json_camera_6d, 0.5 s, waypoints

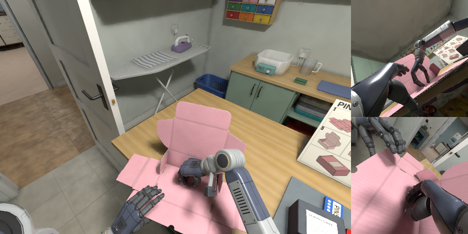R 52 261 654, -1 76 65, -90 -29 33, 17, tips 15 30 124, 21 62 125, 4 62 125, -13 63 122, -28 64 109. L -70 306 561, 66 -6 75, -32 88 36, 96, tips 16 14 122, 22 -106 124, 4 -106 125, -13 -107 122, -28 -104 102. Base. Head 14 40. Camera 1489, 0 -76 -65
{"right": {"position": [0.052, 0.261, 0.654], "rotation": [-0.437, 0.583, -0.685, -0.899, -0.289, 0.328], "gripper": 0.017, "thumb": [0.015, 0.030, 0.124], "index": [0.021, 0.062, 0.125], "middle": [0.004, 0.062, 0.125], "ring": [-0.013, 0.063, 0.122], "little": [-0.028, 0.064, 0.109]}, "left": {"position": [-0.070, 0.306, 0.561], "rotation": [0.675, 0.478, -0.561, -0.323, 0.876, 0.358], "gripper": 0.096, "thumb": [0.016, 0.014, 0.122], "index": [0.022, -0.106, 0.124], "middle": [0.004, -0.106, 0.125], "ring": [-0.013, -0.107, 0.122], "little": [-0.028, -0.104, 0.102]}, "base": [0.000, 0.000, 0.000], "head": [0.244, 0.702]}

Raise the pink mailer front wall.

{"right": {"position": [0.053, 0.269, 0.657], "rotation": [-0.437, 0.579, -0.688, -0.899, -0.286, 0.331], "gripper": 0.020, "thumb": [0.015, 0.028, 0.125], "index": [0.021, 0.063, 0.125], "middle": [0.004, 0.062, 0.125], "ring": [-0.013, 0.063, 0.122], "little": [-0.028, 0.065, 0.109]}, "left": {"position": [-0.065, 0.273, 0.546], "rotation": [0.715, 0.454, -0.531, -0.341, 0.890, 0.302], "gripper": 0.092, "thumb": [0.015, 0.009, 0.123], "index": [0.022, -0.106, 0.125], "middle": [0.004, -0.105, 0.125], "ring": [-0.013, -0.107, 0.122], "little": [-0.028, -0.103, 0.102]}, "base": [0.000, 0.000, 0.000], "head": [0.244, 0.702]}
